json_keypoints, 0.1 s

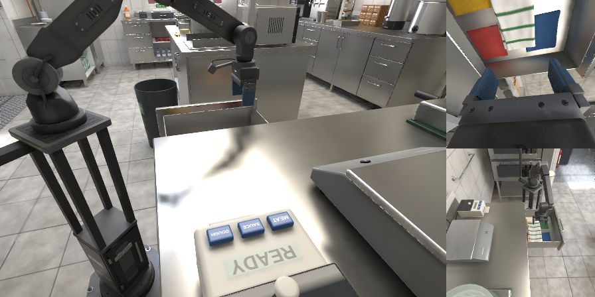R 379 397 931, 0 0 -100, -70 71 0, 94. Camera 689 -283 1211, -41 73 -55, 87 49 0
{"arm": {"points": [379.0, 397.1, 1051.0, 419.4, 356.5, 931.2, 339.3, 437.3, 930.8]}}

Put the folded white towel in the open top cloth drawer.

{"done": true}
